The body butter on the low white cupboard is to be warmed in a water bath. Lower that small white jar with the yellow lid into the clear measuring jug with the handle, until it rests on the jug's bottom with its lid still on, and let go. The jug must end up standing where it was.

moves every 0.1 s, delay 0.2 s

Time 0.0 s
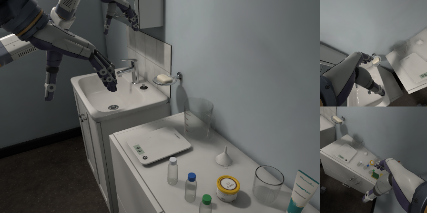C529 R459546362500600500587500549096t515488623i521606624m504606625r487607622l472604602e421543282 L463542479500600500413500451096t515512623i521394624m504394625r487393622l472396602e391547504

hold
Rm500498500
Ri498500500m500481499r500489501l500498501
Ri496500500m500456485r500458494l502476507
Ri495500500m502445462r502436467l506446496
Rm502458456r503449447l507439468
Ri498500500m502482468r502476456l504462454
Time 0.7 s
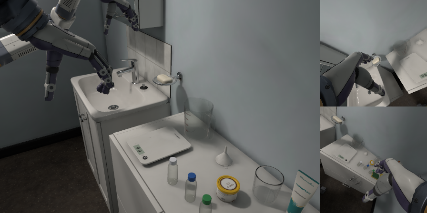C529 R459546362500600500587500549086t515488623i518605624m504573618r487578620l473590608e421543282 L463542479500600500413500451096t515512623i521394624m504394625r487393622l472396602e391547504

Rl502488463
Rm500499494l500500483
Rm500500496r500501495l501500494
Rr500500498 B500500505
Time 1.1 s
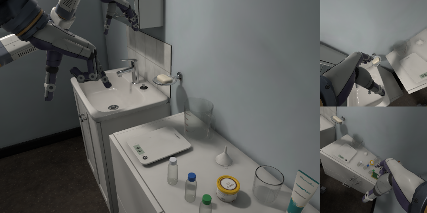C529 R459546362500600500587500549072t515488623i516605624m506544578r490539570l478539563e421543282 L463542479500600500413500451096t515512623i521394624m504394625r487393622l472396602e391547504

Rr500500498 B500500517
Rr500500499 B500500533
B500500548
B500500559
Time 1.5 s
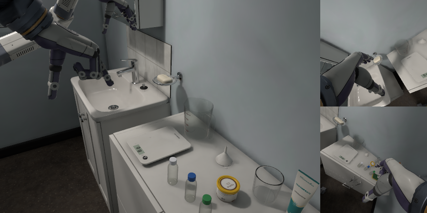C529 R460546365500600500585500552072t515488623i516605624m506544575r490539568l479539559e424543284 L460542482500600500415500448096t515512623i521394624m504394625r487393622l472396602e388547505

B500500566
B500500569
B500500567
B500500559
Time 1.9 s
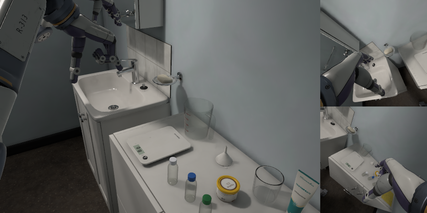C529 R463546388500600500574500567072t515488623i516605624m506544575r490540567l479539559e441543299 L442542503500600500426500433096t515512623i521394624m504394625r487393622l472396602e369547512

B500500550
B500500536
B500500519
hold
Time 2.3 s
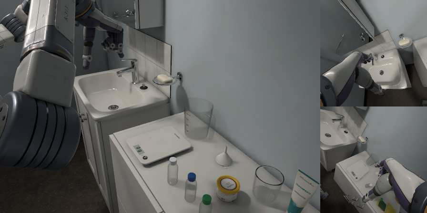C529 R462546409500600500562500578072t515488623i516605624m506544575r490540567l479539559e456543319 L422542519500600500438500422096t515512623i521394624m504394625r487393622l472396602e347547515

hold
hold
hold
hold
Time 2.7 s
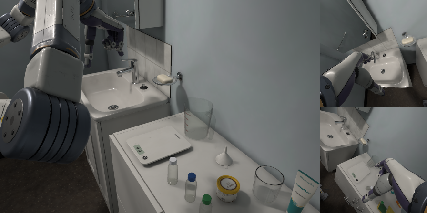C529 R462546411500600500561500580072t515488623i516605624m506544575r490540567l479539559e459543323 L420542520500600500439500420096t515512623i521394624m504394625r487393622l472396602e343547515

R509502497t500505501i500496501
R520505493500501500500
R530508490501501501500t500506501i500495501
R536509489501501501500t500506501i500494501r500500499
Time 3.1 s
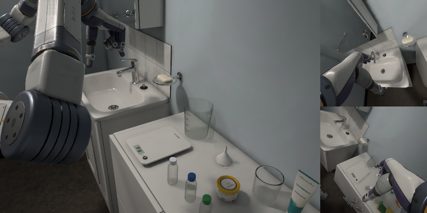C529 R464546411500600500561500579068t515490624i516603625m506544575r490540567l479539559e459544323 L419542521500600500439500420096t515512623i521394624m504394625r487393622l472396602e343547515

R543510487500502501500t500515502i500484502m500500497r500500497l500501498
R547512486500502500500t500505501i500494501m500500499r500500499l500501500
R548513485501502500500t500512501i500488501m500500498r500501498l500500499
R548514485501502500500t500494499i500507499m500500502r500500501l500500501
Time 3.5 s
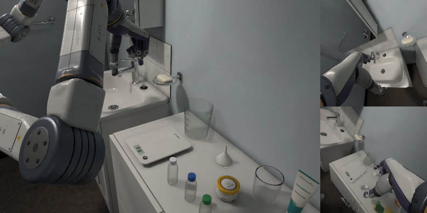C529 R481550406498600501563500578051t515501625i516591627m506544573r490540565l479539558e462554324 L420542520500600500439500420096t515512623i521394624m504394625r487393622l472396602e343547515

R549516484500502500500
R548517485500502500500r500500501l500500501
R547518485501502500500
R547520485501502500500
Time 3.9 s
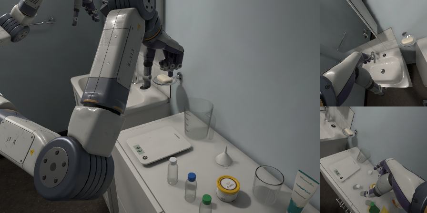C529 R501557399497600502564500576056t515499625i516595626m506544574r490540566l478539559e465565325 L420542520500600500439500420096t515512623i521394624m504394625r487393622l472396602e343547515

R546523486500502500500
R544525487500502500500
R542528487501503500500
R541531487
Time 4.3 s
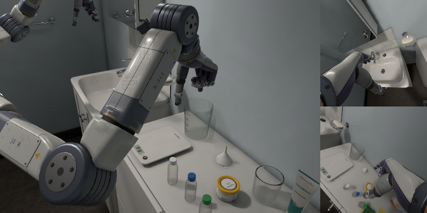C529 R521566393496600503566500575058t515497625i516596626m506544575r490540566l478539559e465569326 L420542520500600500439500420096t515512623i521394624m504394625r487393622l472396602e343547515

R538535488501502500500
R535537489501502500500
R530541491500502500500
R526543492500502500500e499497499 Le500501500
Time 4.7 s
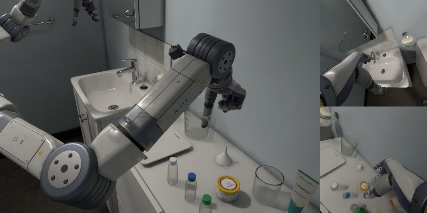C529 R538580388495600505569500573058t515497625i516596626m506544575r490540566l478539559e466570326 L420542520500600500439500420096t515512623i521394624m504394625r487393622l472396602e343547515

R522547494501502500500
R518547495501502500500
R513546497
R509541498
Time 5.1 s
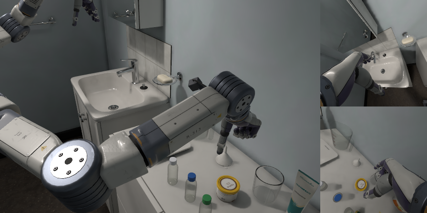C529 R548599385494600506571501571058t515497625i516596626m506544575r490540566l478539559e465570326 L420542520500600500439500420096t515512623i521394624m504394625r487393622l472396602e343547515

R505535499e500498500
R503530499e500493501
R502523500e501492500
R501516500e501494500
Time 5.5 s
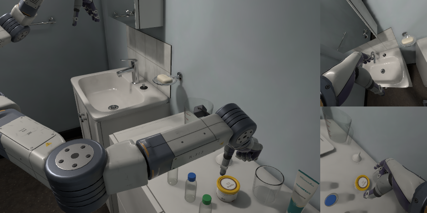C529 R551616384494600506571500571058t515497625i516596626m506544575r490540566l478539559e466569326 L420542520500600500439500420096t515512623i521394624m504394625r487393622l472396602e343547515

R501508501e501497500
Re500498500
hold
R500499500
